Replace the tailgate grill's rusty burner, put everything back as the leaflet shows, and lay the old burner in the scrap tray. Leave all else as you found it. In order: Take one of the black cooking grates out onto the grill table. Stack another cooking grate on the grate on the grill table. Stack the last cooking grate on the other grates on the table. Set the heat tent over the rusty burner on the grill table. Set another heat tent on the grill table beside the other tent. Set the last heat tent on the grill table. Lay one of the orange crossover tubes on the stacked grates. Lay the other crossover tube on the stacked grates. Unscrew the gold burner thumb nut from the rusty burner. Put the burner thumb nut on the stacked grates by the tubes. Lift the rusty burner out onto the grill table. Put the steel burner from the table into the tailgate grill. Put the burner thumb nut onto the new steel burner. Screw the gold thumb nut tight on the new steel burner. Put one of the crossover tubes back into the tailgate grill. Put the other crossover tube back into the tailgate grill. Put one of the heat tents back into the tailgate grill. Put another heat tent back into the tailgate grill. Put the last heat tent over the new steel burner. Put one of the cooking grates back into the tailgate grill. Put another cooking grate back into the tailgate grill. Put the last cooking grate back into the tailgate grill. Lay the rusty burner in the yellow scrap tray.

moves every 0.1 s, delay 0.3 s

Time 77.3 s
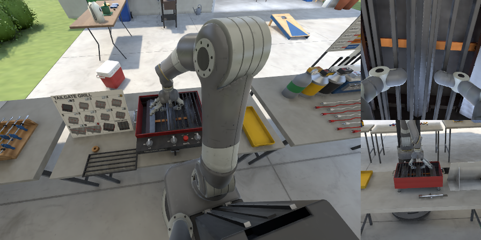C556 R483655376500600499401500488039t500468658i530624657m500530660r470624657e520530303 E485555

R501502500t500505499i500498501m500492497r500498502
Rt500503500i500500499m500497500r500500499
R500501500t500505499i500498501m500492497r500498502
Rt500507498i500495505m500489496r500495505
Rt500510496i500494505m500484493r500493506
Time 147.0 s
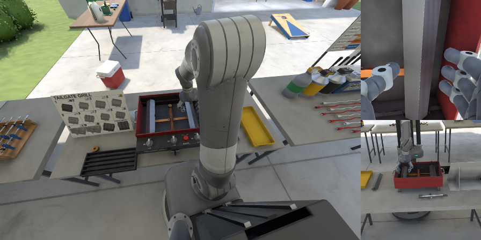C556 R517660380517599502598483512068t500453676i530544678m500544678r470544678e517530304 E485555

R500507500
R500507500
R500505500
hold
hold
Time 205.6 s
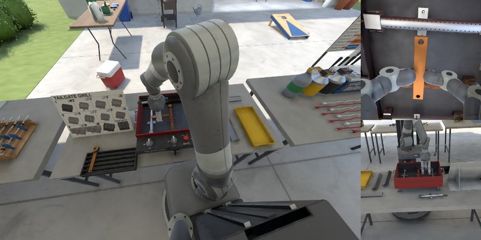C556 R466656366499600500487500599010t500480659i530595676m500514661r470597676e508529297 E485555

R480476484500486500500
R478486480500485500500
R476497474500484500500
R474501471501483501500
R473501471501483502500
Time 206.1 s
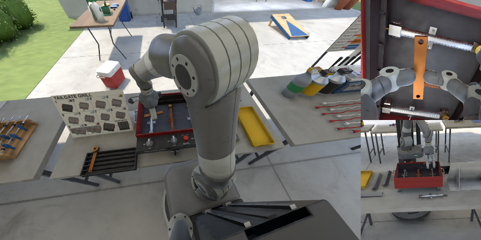C556 R457644359499600500466499594010t500480659i530595676m500514661r470597676e510527290 E485555

R473501472501484501500
R473501473501484501500
R474501473501483502500
R474501472501483502500
R473501471501483501500
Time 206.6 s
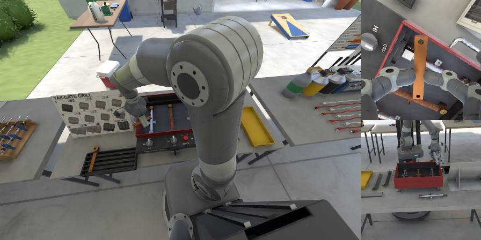C556 R442644344497600502438497578010t500480659i530595676m500514661r470597676e509527287 E485555

R472502471500483501500
R473501472500483502500
R474500473501483502500
R474500472501484502500
R474502473501484502500
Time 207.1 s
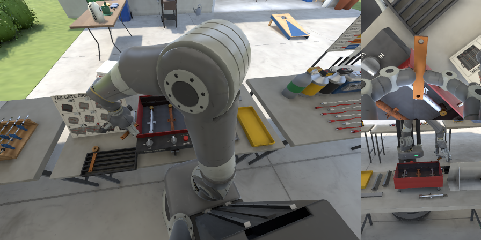C556 R427645328494600502416494553010t500480659i530595676m500514661r470597676e506527285 E485555

R481508479501484502500
R489515485500486503500
R492519488500486503500
R492519489500486503500
R491519488500486504500
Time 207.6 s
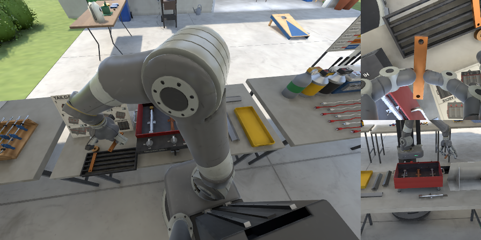C556 R414648315491600502403490524010t500480659i530595676m500514661r470597676e501529286 E485555

R491519489500486504500
R490519488500487503500
R491520488500488503500
R495524493500492502500
R500528499
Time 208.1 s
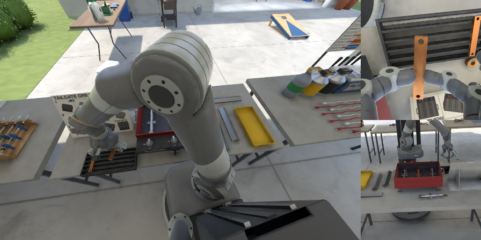C556 R408658308485599499401485497010t500480659i530595676m500514661r470597676e495531289 E485555

R501530501
R500530500
R501530500
R501529501
R500519501
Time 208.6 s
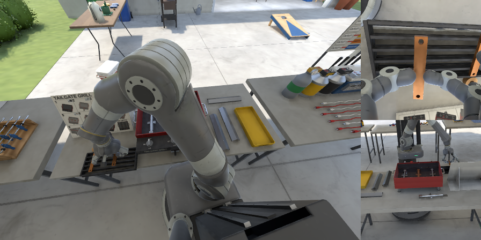C556 R407673306483599497402483488010t500480659i530595676m500514661r470597676e486536295 E485555

R500508500
R500502500
R500502500
R500503500
R500504500
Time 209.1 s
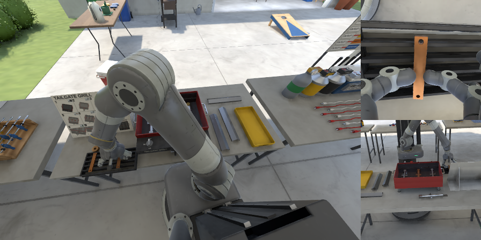C556 R407684306483599497402483488010t500480659i530595676m500514661r470597676e481540297 E485555

R500504500
R500503500
hold
hold
R501502500
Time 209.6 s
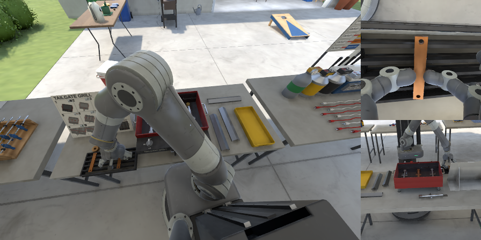C556 R406686306483599497402483488010t500481658i530595676m500514661r470597676e480541298 E485555

hold
Rt500505498m500491495
R500501500t500501499m500497498
R500500500t500499500m500501500
Rt500497500m500502500
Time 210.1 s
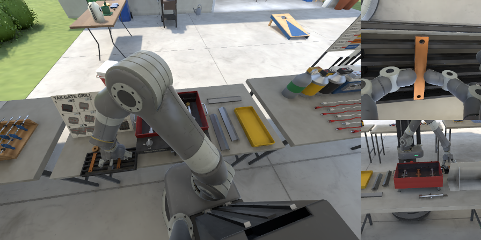C556 R406686306483599497402483488010t500481658i530595676m500514661r470597676e480541298 E485555

Rt500496500m500504500
Rt500492500i500508496m500509500r500508496
R501499500t500498500i500517491m500504499r500516491
R501494500t500495500i500517490m500507499r500521487
R500490500t500499500i500516489m500503499r500517488e505495494
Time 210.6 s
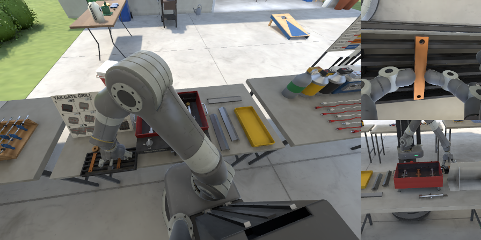C556 R406686306483599497402483488016t500478658i530595676m500517661r470597676e480541298 E485555

R500488500t500497500i500513490m500504500r500512490
R500489500i500512491r500508493
R500493500m500502500
Ri500504497
Ri500501499
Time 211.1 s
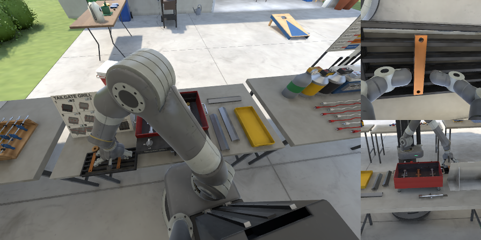C556 R407682306483598497402483488027t500474658i530618662m500524660r470620661e483539295 E485555

Rr500501499
R501498501t500496500m500503500
R502487503500500499500t500495500i500502498m500505500
R504474505500500497500t500496500m500503500
R505469506501500496500t500492502m500508501
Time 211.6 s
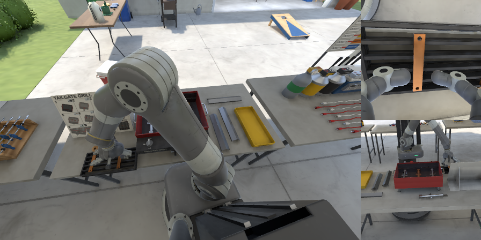C556 R407680306483599497402483488030t500473658i530623659m500526660r470624657e483538295 E485555

R505469506501500496500t500497500m500502499
R504469506500500496500t500493504m500510508
R504471506500500496500t500492508m500508508
R502483503
hold
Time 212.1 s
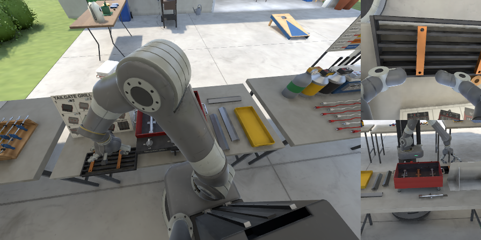C556 R409666309488599498401488488044t500466658i530623659m500533661r470624657e492533291 E485555

R500500500500500499500
hold
hold
hold
Rt500494503m500506504
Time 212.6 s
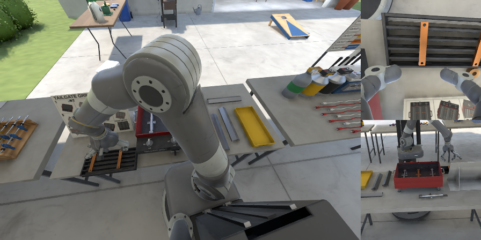C556 R410660310491600498401491488060t500457667i530623659m500541669r470625657e493532290 E485555

Rt500477510m500522510
Rt500464512m500536511
Rt500457505m500536506
Rm500529499
Rm500515498
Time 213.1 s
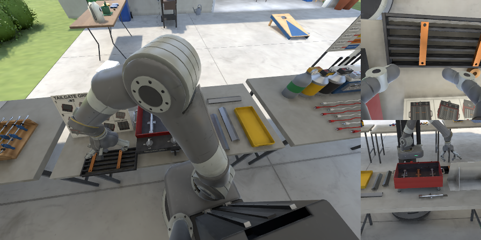C556 R410660310491600498401491488086t500445673i530623659m500555676r470625657e493532290 E485555

Rt500493498
hold
R502498502t500503500i500502498m500495500
R511490510502499499500t500505500
R521482520504498498500t500509500m500492500
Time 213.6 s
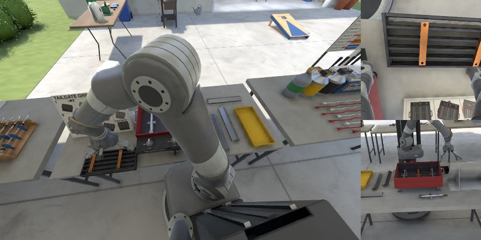C556 R410660310491600498401491488153t500409676i530623659m500590678r470625657e493532290 E485555

R527478525505497498500t500509500
R527477525505497498500t500503501i500501499m500495502r500498502
R526477525505498498500t500500499i500503497m500498500r500501500
R527478524505498497500t500507499m500490499
R526478523505497497500t500510499m500491499
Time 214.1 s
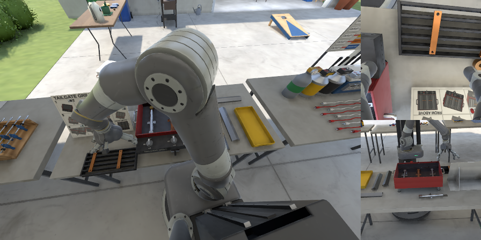C556 R419652319493600504401494484140t500418676i530622660m500581678r470624657e503528286 E485555

R526479523505497497500t500510500m500491499
R530489528505498499500t500508500m500489500
R534499533505497501500t500506500m500489500
R535503536505497502500t500506500m500488500
R535502536505497502500t500507500m500488500
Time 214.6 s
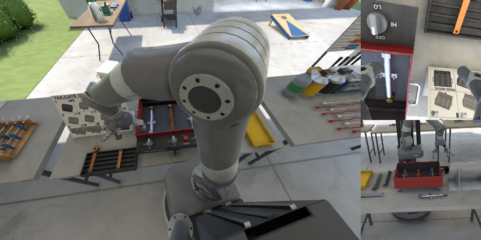C556 R434640332496599513402499478120t500427676i530621660m500570678r470624657e514525280 E485555

R536502537505496502500t500508500m500488500
R537502537505496502500t500509500m500488500
R536503537505497503500t500509500m500495500
R535504536505497503500t500509500m500493500
R534504535505497502500t500509500m500495500
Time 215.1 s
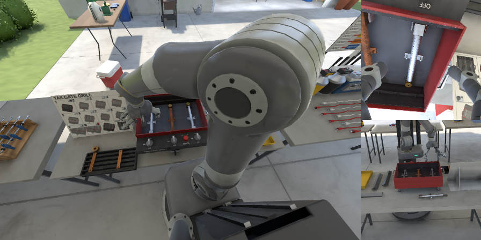C556 R454641353491597521404497471093t500436676i530621660m500552678r470624658e521524277 E485555

R533503536506497502500t500509500m500491500
R534503536506497502500t500509500m500495500
R533504534505497502500t500511500m500495500
R521508529504498502500t500512500m500495500
R508512523503499501500t500512500m500495500
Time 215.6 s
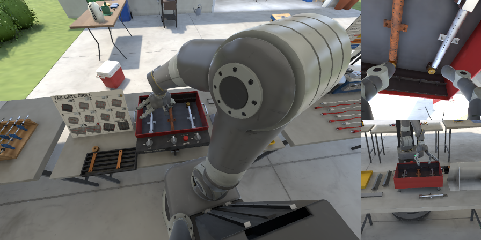C556 R473643373484594530407495465071t500448676i530621660m500542678r470624658e523524280 E485555

R503515520502499500500t500501499m500497499
R502515520502499500500t500504499i500502498m500492499r500499501
R503516520502499501500t500501500i500503497m500499500r500501499
R502515520502499501500t500506499i500502498m500495499r500499500
R502515520502499501500t500503500i500504496m500500501r500501499
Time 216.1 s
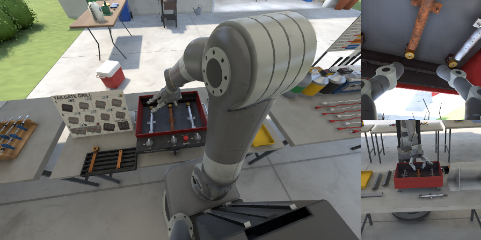C556 R481649387481592534408495461053t500460676i530621660m500536678r470624658e520526291 E485555

R502514518502499501500m500497500
R502508510t500504500i500502498m500492499r500501499
R501502502t500501500i500505496m500498500r500503497
Rt500502500i500503497m500503500r500504496
Ri500505496r500505496
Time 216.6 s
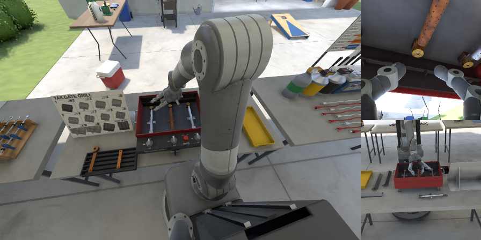C556 R482657398479591536409495459045t500463675i530620661m500531678r470622660e518529301 E485555

R500501501i500505496
R499505501
R499510503m500499500r500501499
R499512504t500503500i500500499m500495499r500499501
R499512503t500499500i500500499m500500501r500499500
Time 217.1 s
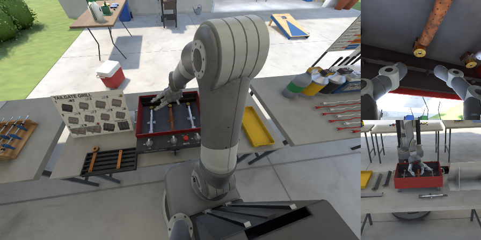C556 R482658398479591536409495459044t500465675i530623659m500532678r470624658e518529302 E485555

R499511503t500500501m500501500r500500499
R499512503m500502501r500501499
R498512504i500501500
R498511503t500501500i500500501e495505509
R499506502i500500501
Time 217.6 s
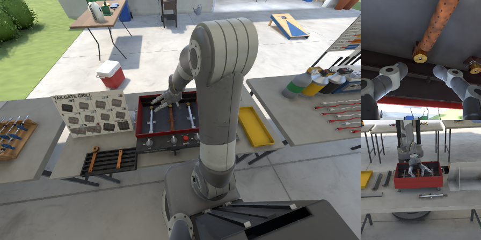C556 R481664400479591536409495459043t500466676i530624657m500532678r470623657e517532308 E485555

hold
R501500500
hold
Rt500502499m500498499
R500503501500501500500t500501500m500498500
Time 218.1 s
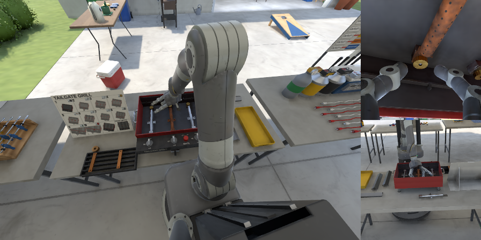C556 R481668401479591536409495459043t500466676i530625657m500532678r470625657e516533311 E485555

R499506502500502500500m500499500
R499507502500503500500t500503499i500499500m500495499r500498502
R499506500501503500500t500501500i500501499m500499500r500499500
R499505499501502500500i500502498r500499500
R500505500500501500500i500505496r500501499
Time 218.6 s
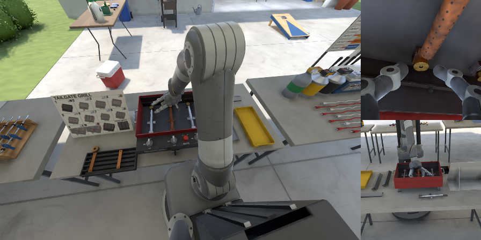C556 R481670402480591537408495462040t500467676i530623658m500530678r470625657e515534312 E485555

R500504500
R500503500i500502498
hold
hold
hold
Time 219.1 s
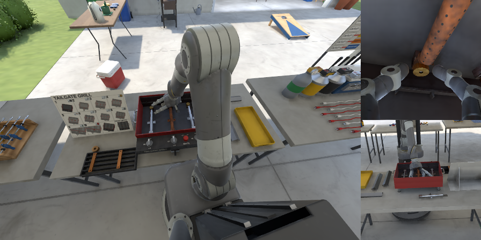C556 R480673402481591537407495464038t500468676i530625656m500529678r470625656e514535314 E485555

Rt500505500m500495500
hold
Rt500505500m500495500
Rt500505500m500495500
Rt500505500m500495500
Rt500505500m500495500
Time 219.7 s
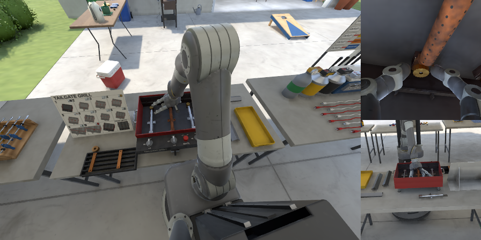C556 R480673402481591537407495464030t500472676i530625657m500525678r470625657e514535314 E485555

Rt500505500m500495500
Rt500501500m500498499
Rt500512495i500496503m500479491r500496503
Rt500525488i500493506m500461479r500493506
Rt500534482i500493506m500450469r500493506
Rt500532483i500492506m500452470r500492506
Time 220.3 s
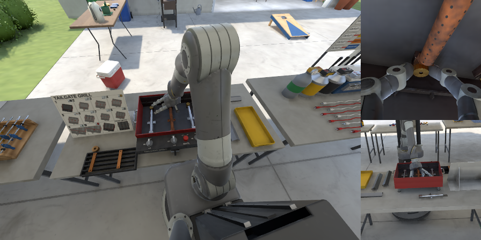C556 R480673402480591537407495464021t500477676i530624657m500521678r470624657e514535314 E485555

Rt500532483i500492506m500452470r500492506
R500499500i500492506r500492506
Rt500532484i500492505r500492505
Ri500492505r500492505
Ri500492505r500492505
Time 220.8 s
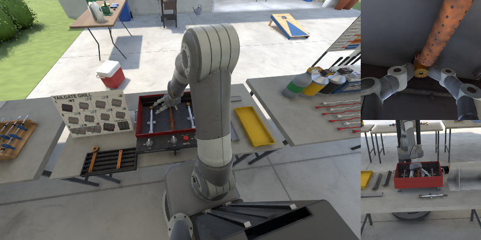C556 R480673402480591537407495464017t500479675i530613667m500519677r470613667e514535314 E485555

Ri500492505r500492505
Ri500492504r500492504
hold
hold
Ri500496501r500496501
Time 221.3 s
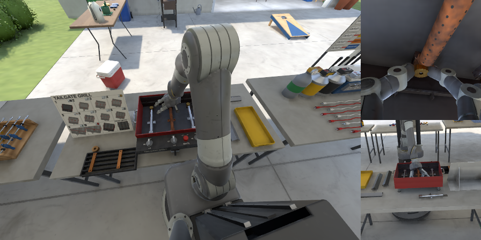C556 R480673402480591537407495464017t500479675i530601674m500519677r470601674e514535314 E485555

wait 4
R500499500500497500500
R500499500500494500500
R500500500500493500500
R500500500500494500500
R500500500500494500500
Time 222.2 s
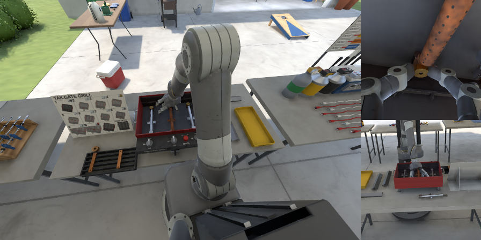C556 R480673402479591537408495461017t500479675i530594676m500519677r470594676e516535315 E485555

R500500500500493500500
R500499500500493500500
R500499500500493500500
hold
hold
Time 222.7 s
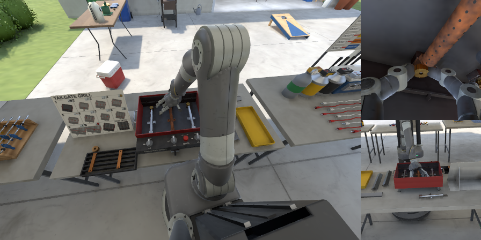C556 R480673402475591534414495450017t500479675i530594676m500519677r470594676e521536317 E485555

hold
R500499500500497500500
R501500500500494500500
R501500500500493500500
R501499500500493500500
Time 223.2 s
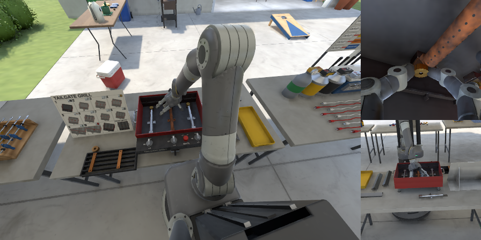C556 R480673402473591532417495445017t500479675i530594676m500519677r470594676e524536318 E485555

R501499500500493500500
R500499500500493500500
R500499500500493500500
R501499500500494500500
R501499500500496500500
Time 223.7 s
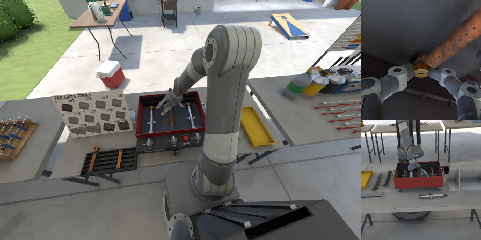C556 R480673402469591528425495434017t500479675i530594676m500519677r470594676e529537320 E485555

hold
hold
Rt500524489m500461479
Rt500509497m500486495
Rt500499500m500501500
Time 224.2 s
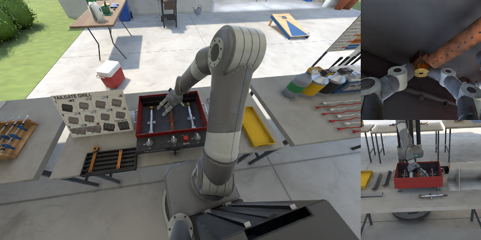C556 R481673402467591526429494429018t500479675i530594676m500520678r470594676e531538321 E485555

R500500499t500498500m500502500
Rt500497500m500503500
Rt500496500m500503500
R500500500t500493500i500514493m500507500r500513493
Rt500493501i500517491m500507500r500517491
Rt500496501i500521488r500522488
Ri500515490m500502500r500515491
Ri500512491r500512491
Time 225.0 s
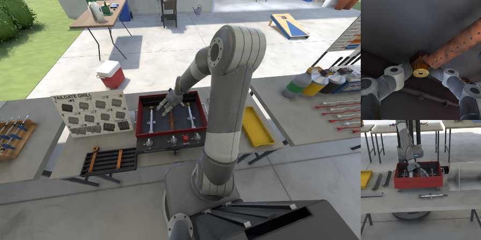C556 R481673402467591526430495429033t500471675i530604671m500527678r470603671e531538321 E485555

Ri500509493m500499500r500508493
hold
Ri500504497
R500499500t500499500
R500494499r500501499
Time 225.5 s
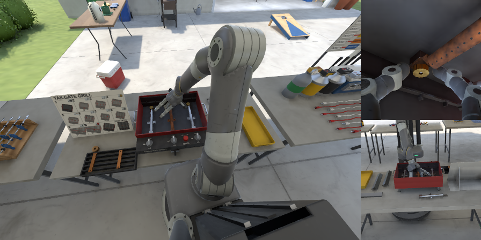C556 R481673402467591526430495429036t500470676i530623658m500529678r470623658e531538321 E485555

R500488498m500501500
R500486498t500499500
R499487499t500496500m500504500
R497488496498497497500t500491500m500509500
R496489492495494495500t500496500m500504500
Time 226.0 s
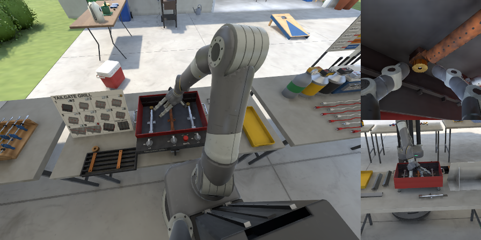C556 R481668402467591526430495429037t500469676i530625657m500529678r470624657e530536318 E485555

R494490492494494494500t500490500m500509500
R495491493493494494500t500496500m500503500
R495491492493494494500t500489500m500511500
R495491491494494494500t500497500m500503500
R492494490494494494500t500490500m500510500e487501500
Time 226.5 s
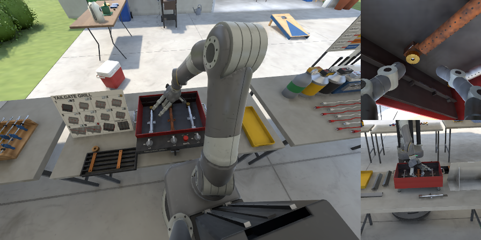C556 R478663398473595516436494423055t500460676i530625657m500538678r470625657e526534315 E485555

R489499489494494494500t500496500m500503500
R487500488494494494500t500489500m500511500
R489499487495494493500t500496500m500503500
R489499486495494493500t500489500m500510500
R488500487495495494500t500496500m500503500
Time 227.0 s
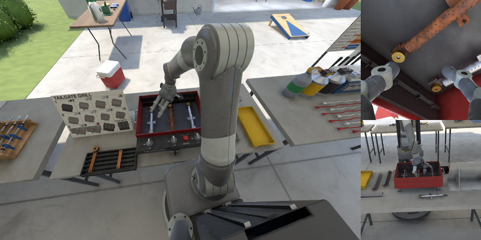C556 R474660392482598502444492417073t500451676i530625657m500547678r470625657e520535315 E485555

R488500488494495494500t500489500m500511500
R489500489495495494500t500483500m500516500
R494500493497497496500t500479500m500524500
R498500498t500472499m500527499
Rt500475499m500522499
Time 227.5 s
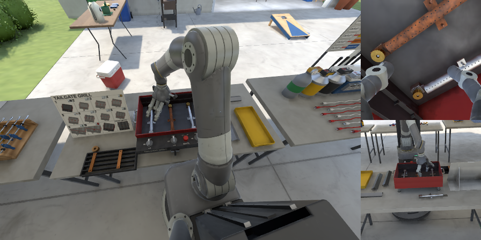C556 R468660384495600492452490413099t500439677i530625657m500561679r470625657e514537317 E485555

R500501500t500483499
R500504499
R500507499
R500508500
R500507501
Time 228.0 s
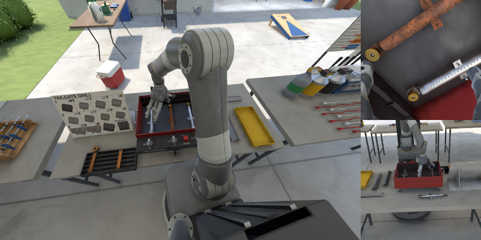C556 R467661384496599491453490412153t500408676i530625657m500590678r470625657e513538318 E485555

R500507500
R500507500
R499504500
hold
R500500499
